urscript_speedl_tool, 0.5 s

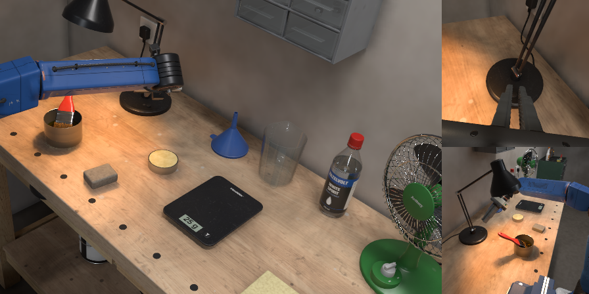R -100 844 1392, -18 67 72, 97 0 24, 13. Camera 932, 8 59 80, 99 -14 0

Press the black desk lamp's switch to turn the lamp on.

speedl(in_tool([0.013, 0.000, -0.169, 0.01, 0.00, -0.01]), a=5)
rq_move(29)
